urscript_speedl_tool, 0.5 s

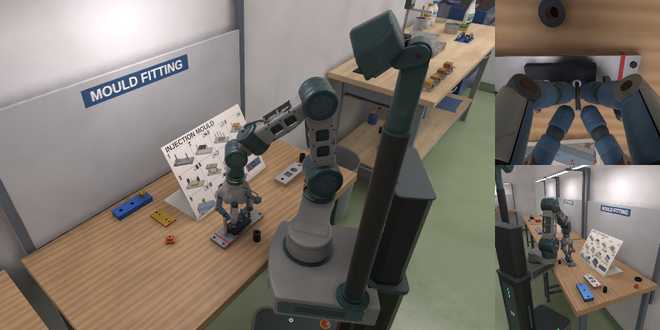R -54 891 923, -6 100 2, -100 -6 -6, 17, tips 0 -18 157, 18 0 157, 0 18 157, -18 0 157. Base. Camera 1819, 0 59 81, 100 1 0

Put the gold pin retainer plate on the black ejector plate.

speedl(in_tool([-0.003, 0.060, -0.109, 0.04, 0.00, 0.00]), a=5)
rq_move(149)
set_thumb([0.000, -0.054, 0.000])
set_index([0.053, 0.000, 0.000])
set_middle([0.000, 0.055, 0.000])
set_ring([-0.054, 0.000, 0.001])
set_base([0.000, 0.000, 0.000])
